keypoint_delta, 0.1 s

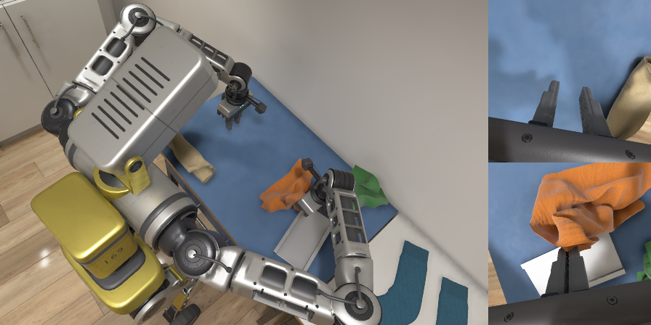R 267 871 400, -14 98 16, 74 0 67, 2. L 60 876 686, 0 100 0, -68 0 -73, 28. Base. Camera 1789, 9 85 52, 99 -11 0

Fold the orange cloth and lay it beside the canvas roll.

R499497501504500502497500496 L500500500 B500500500
